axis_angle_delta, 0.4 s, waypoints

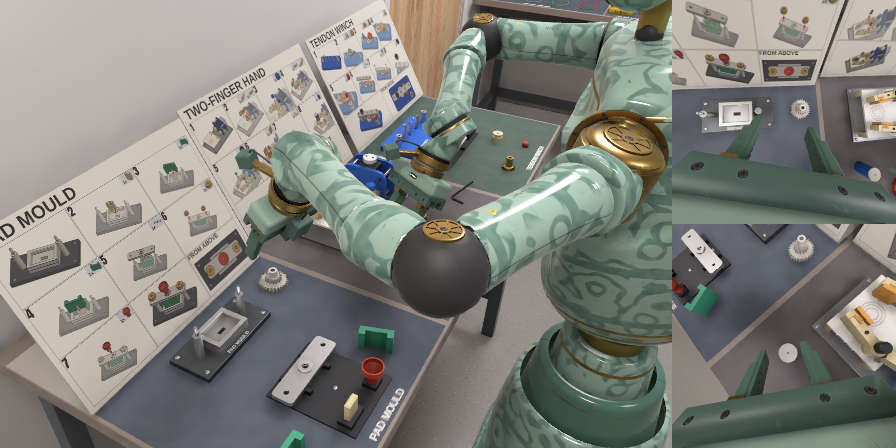R 405 140 887, 24 43 -87, 87 -49 0, 45. L 530 358 956, 44 -12 -89, -27 -96 0, 60. Base. Camera 64 969 1539, 40 -71 -58, -87 -49 0

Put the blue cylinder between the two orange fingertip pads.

right position: 0.2 -0.1 -3.5; rotation: 0.80 -0.11 -0.59 0.7
left position: 0.0 0.1 0.0; rotation: 0.57 0.02 0.82 0.2
base: 0.0 0.0 0.0
